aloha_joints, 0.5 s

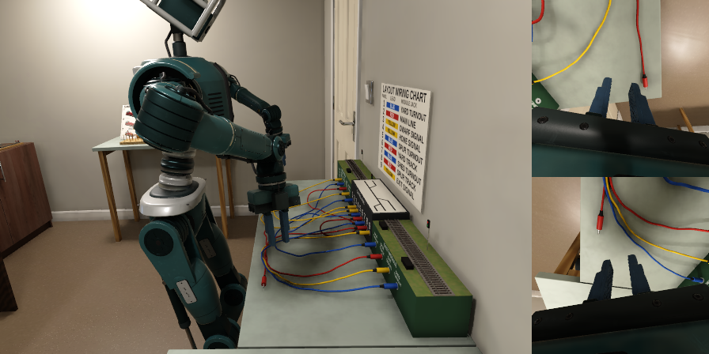R joints 92 75 -121 137 -120 77 -49, 295 -308 127, 8 -16 -98, 89 45 0, 24. L joints 83 91 -111 135 -120 71 -66, 287 369 125, 11 11 -99, -89 44 -5, 27. Torso joints 473. Base. Camera 324 -1049 508, -6 95 -30, 100 5 -5
[1.448, 1.590, -1.941, 2.351, -2.092, 1.237, -1.149, 0.24, 1.598, 1.304, -2.108, 2.389, -2.092, 1.340, -0.854, 0.21, 0.473, 0.000, 0.000, 0.000]

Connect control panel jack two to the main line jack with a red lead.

[1.481, 1.677, -2.046, 2.271, -2.105, 1.225, -0.936, 0.21, 1.553, 1.242, -2.183, 2.398, -2.139, 1.328, -0.396, 0.22, 0.469, 0.000, 0.000, 0.000]
